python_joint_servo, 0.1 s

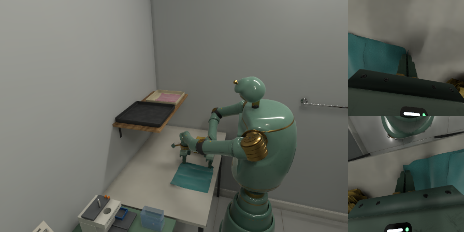R joints 68 33 -105 121 79 -90 122, 302 -101 14, 0 4 -100, 0 100 4, 2. L joints 70 -20 -91 35 91 -89 -94, 492 -102 14, 4 4 -100, 1 -100 -4, 2. Torso joints 338. Base. Camera 143 1140 1010, 29 -85 -43, -95 -30 -3
right.servo_j([1.191, 0.579, -1.832, 2.105, 1.380, -1.571, 2.123])
right.gripper.move(0.002)
left.servo_j([1.224, -0.349, -1.595, 0.607, 1.596, -1.560, -1.646])
left.gripper.move(0.002)
torso.move(0.338)
base.move(0.000, 0.000, 0.000)

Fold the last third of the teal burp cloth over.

right.servo_j([1.188, 0.579, -1.833, 2.104, 1.380, -1.568, 2.116])
right.gripper.move(0.003)
left.servo_j([1.220, -0.347, -1.599, 0.604, 1.590, -1.555, -1.649])
left.gripper.move(0.003)
